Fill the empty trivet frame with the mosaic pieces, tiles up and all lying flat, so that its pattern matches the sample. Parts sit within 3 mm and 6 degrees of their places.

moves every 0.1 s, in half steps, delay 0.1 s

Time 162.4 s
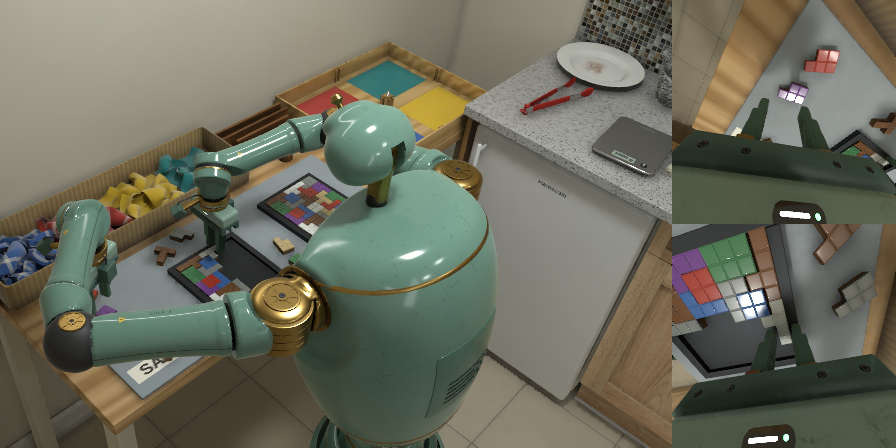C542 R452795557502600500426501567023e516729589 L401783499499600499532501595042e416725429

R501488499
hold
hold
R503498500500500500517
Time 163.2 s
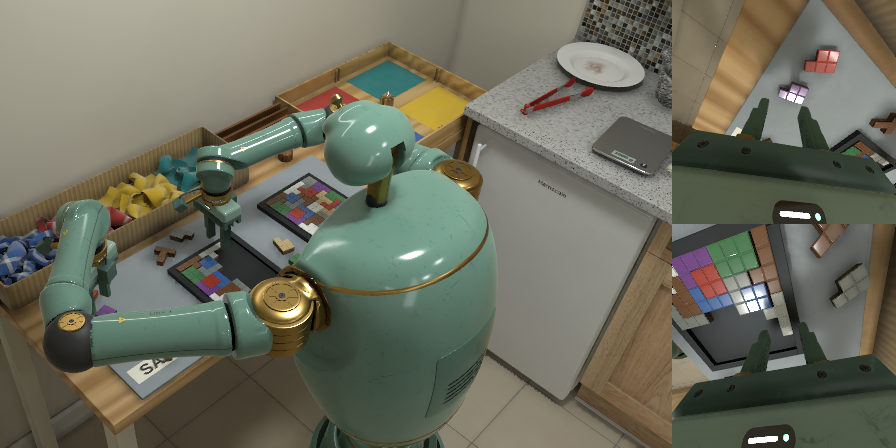C542 R454791558502600500429501570040e518727591 L401783499499600499532501595042e416725429

R556484517500532500500
R558490520500536500500
R564496520500536500500
R566498519499536499500
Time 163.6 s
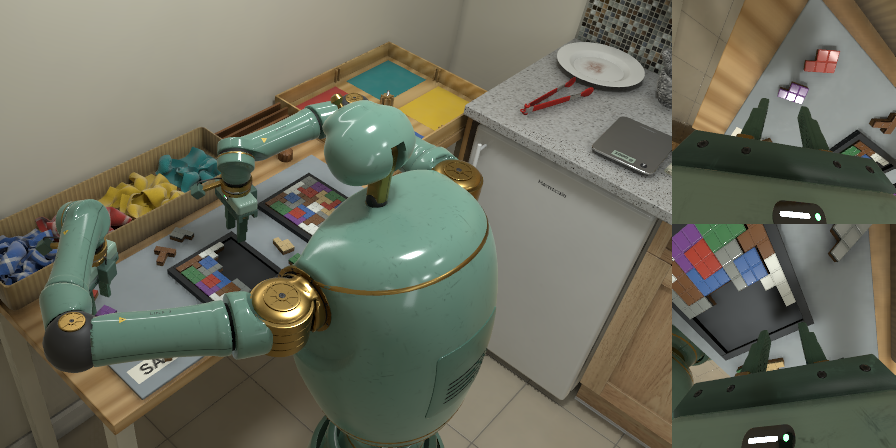C542 R465788561501600500446501584040e526726599 L401783499499600499532501595042e416725429

R566498519500536497500
R566500519500538497500
R563500519500538500500e556516530
R563500519500536500500e559518527
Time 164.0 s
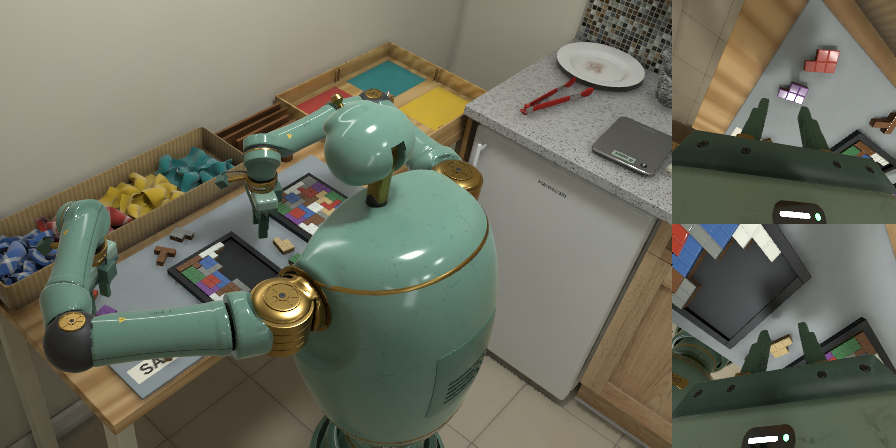C542 R479787565502600500470501595040e538727606 L401783499499600499532501595042e416725429

R564502520499536499500
R564502520500536497500
R564500520501536499500
R563496519500536500500
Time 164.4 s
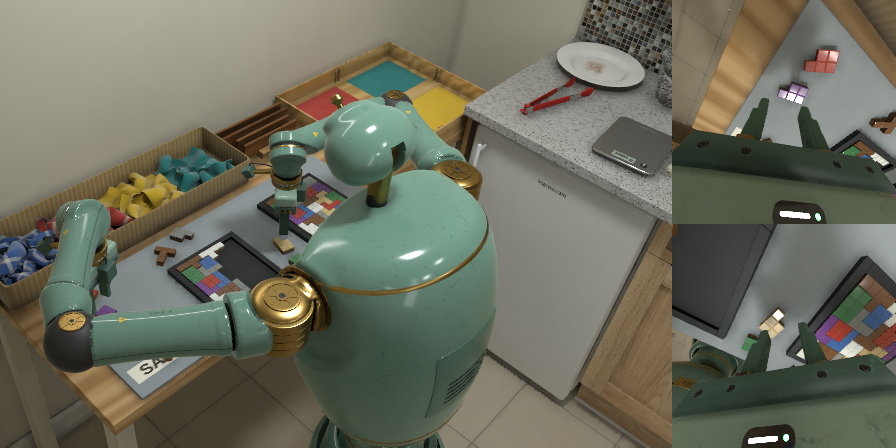C542 R492788569501600499496501600040e551730611 L401783499499600499532501595042e416725429

R564496520499536499500
R564496520499536499500
R564496520501536499500
R563496519501536499500
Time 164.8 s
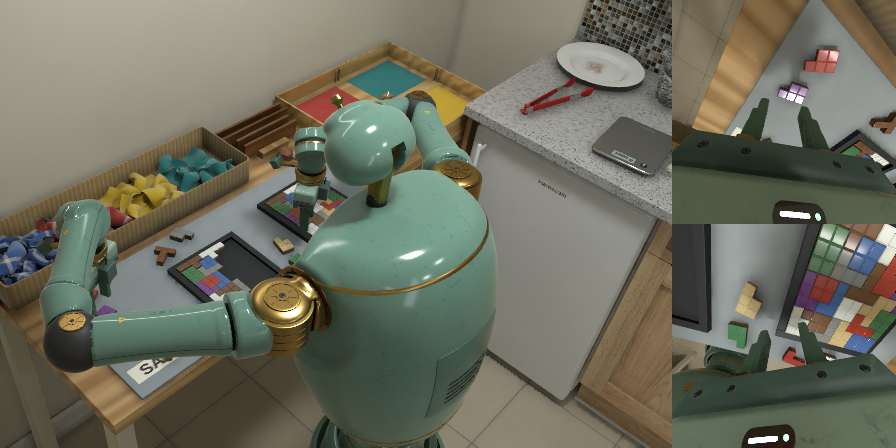C542 R507787574501600498526501597040e569731614 L401783499499600499532501595042e416725429

R561498520499536499500
R563500522499536499500
R565504522500536500500
R564506520501536499500
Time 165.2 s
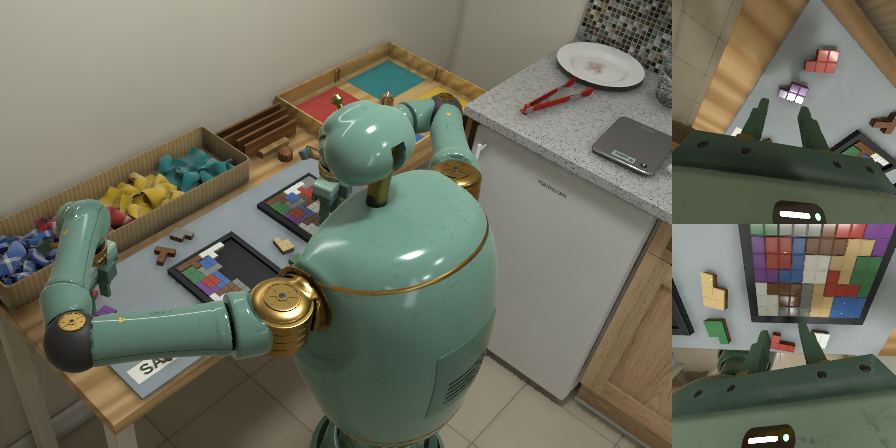C542 R518787578501600498548501588040e581732614 L401783499499600499532501595042e416725429

R559510517501534499500
R550512517500530500500
R540516515499522499500
R531520510499516499500
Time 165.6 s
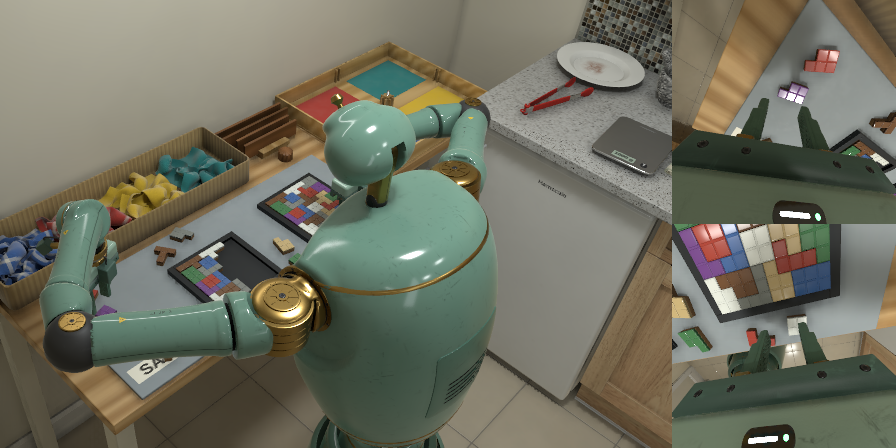C542 R531789582500600498569501572040e599732610 L401783499499600499532501595042e416725429

R515520505
R504514502
R500508500
R501506499
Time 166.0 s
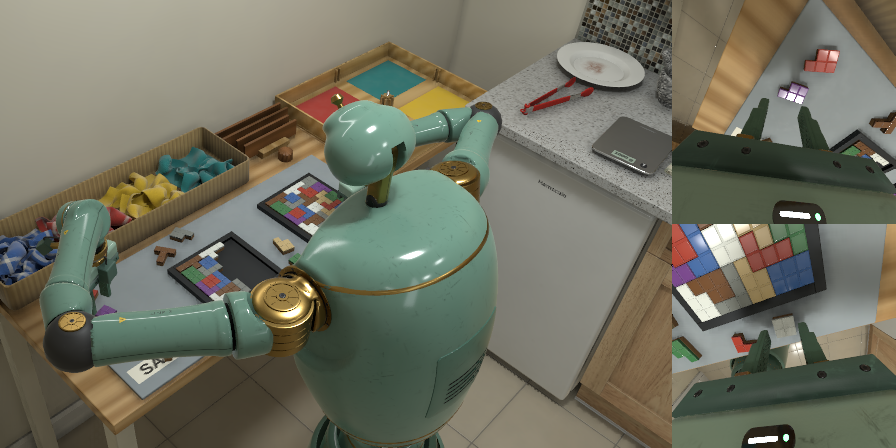C542 R534793583500600498573501569040e601733610 L401783499499600499532501595042e416725429

hold
hold
hold
L506502513
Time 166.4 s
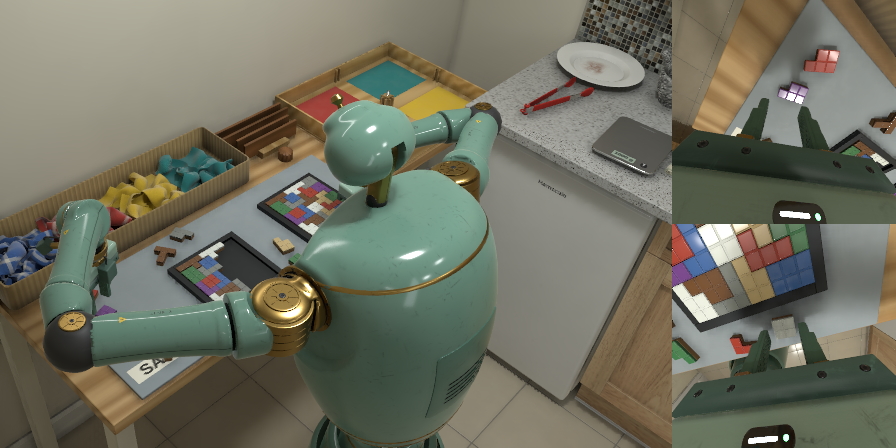C542 R534794583501600498573501569040e601733609 L401783499499600499532501595042e415725429

L515504529
L526506550
L531508564
L536510576
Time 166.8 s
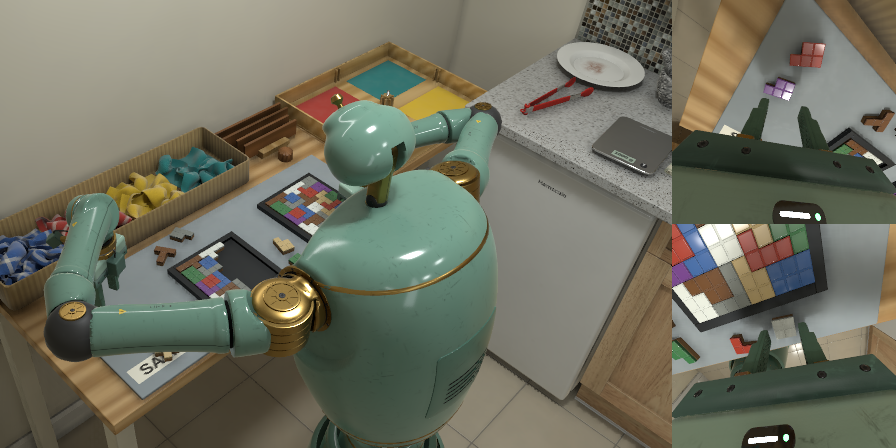C542 R534794583501600498573501569040e601733610 L405784506499600499532502595042e414725434

L537510583
L539508589
L540506590
R500500500500502500500 L539504589
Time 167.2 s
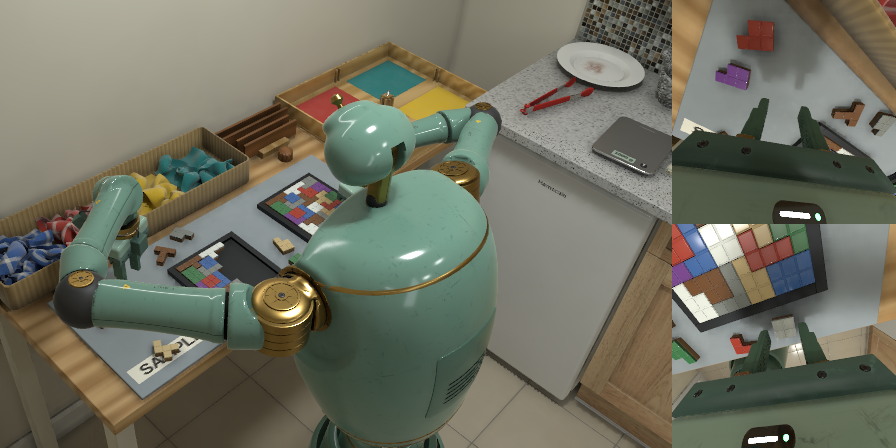C542 R534794583501600498573501569040e601733610 L413787524499600498532502595042e413725451

L539500589
L539498589
L541498587
R501498499 L539498586
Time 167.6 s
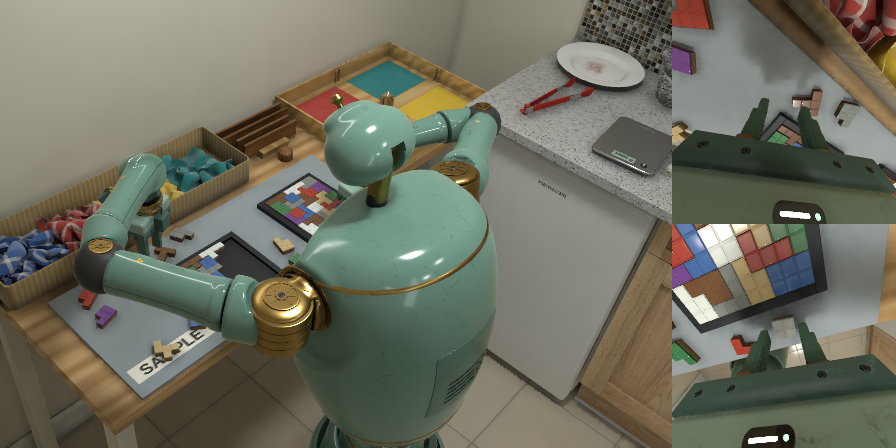C542 R534794583501600498573501568040e601733610 L421787542499600498532502595042e416725469

L537500583
L534508580503498500500
L531516574
L525520558
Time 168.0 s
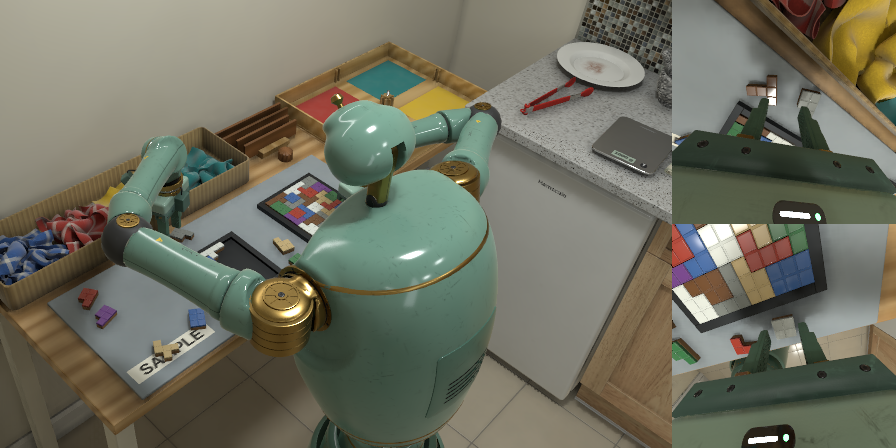C542 R534794583501600498573501568040e601733610 L428788560499600499531502595042e423726487

L518522541
L507520523
L500514508
L499508501
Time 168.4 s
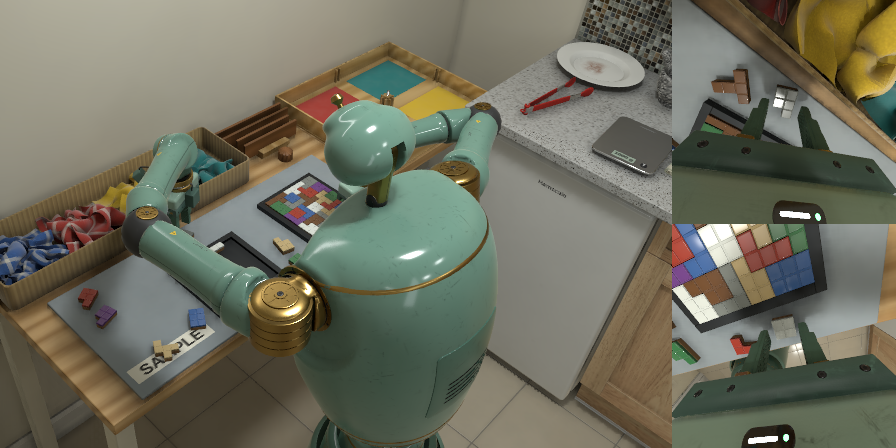C542 R534794583501600498573501568040e601733610 L431793567499600499531501595042e430730496

L499506499
hold
hold
hold
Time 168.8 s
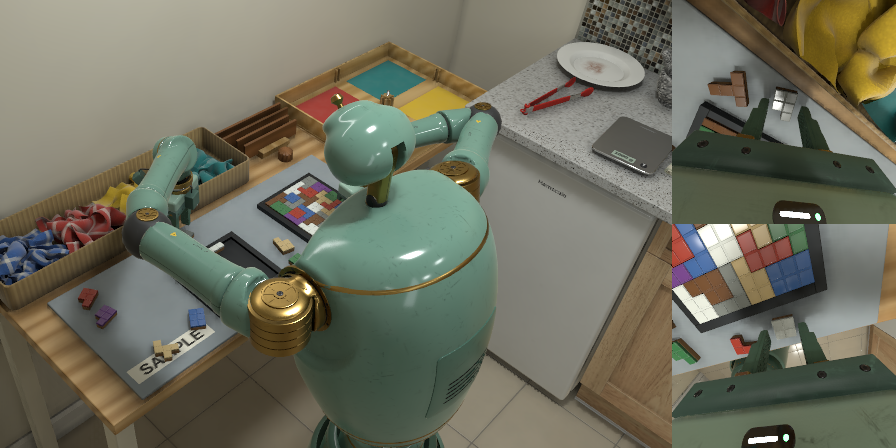C542 R534794583501600498573501568040e601733610 L431794567499600499531501595042e430731496

L499504499
L499510499
L499512499
L501510499
L501508499
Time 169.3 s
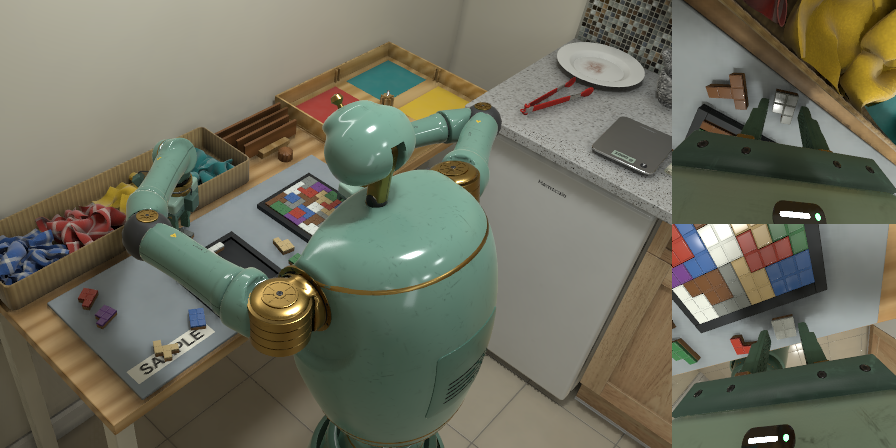C542 R534794583501600498573501568040e601733610 L431796567499600499531501595042e430732496

L501506499
hold
hold
hold
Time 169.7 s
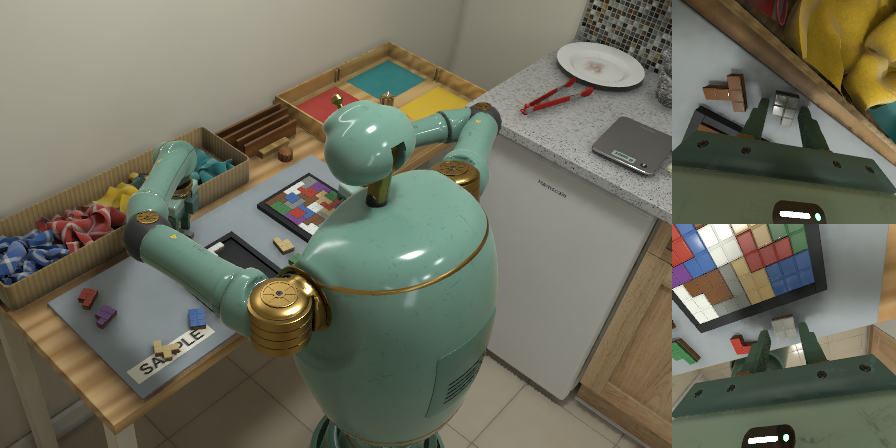C542 R534794583501600498573501568040e601733610 L431797567499600499531501595042e430732496

L500500500500500500497
hold
L501500499500500500497
L501498499
L500498500500500500497
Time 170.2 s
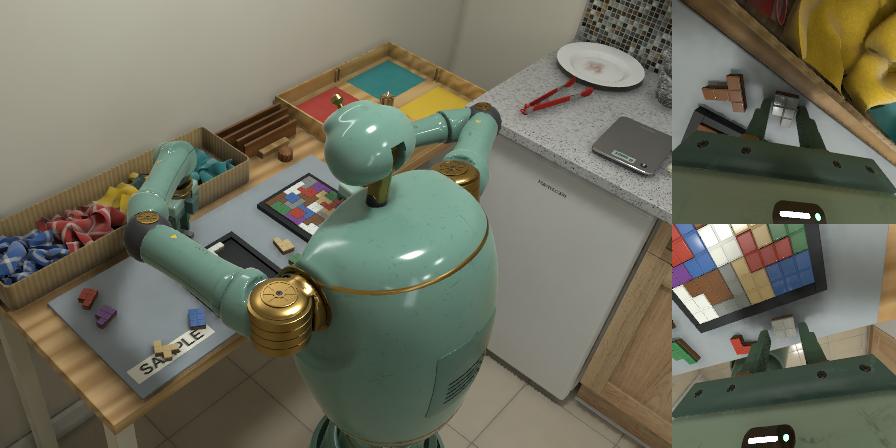C542 R534794583501600498573501568040e601733610 L431797567499600499531501595036e430733496

L500498500
L501498499500500500497
hold
L499498499500500500497
